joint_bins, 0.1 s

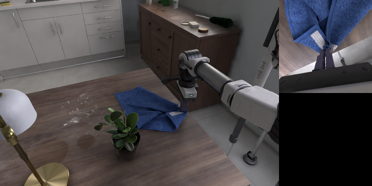R joints -43 90 93 135 92 88 103, 548 -143 796, 0 0 -100, -26 -97 0, 4. Torso joints 556. Camera 914 356 1321, -26 -76 -60, -94 35 -3

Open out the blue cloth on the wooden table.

128 128 129 129 129 128 127 15 128
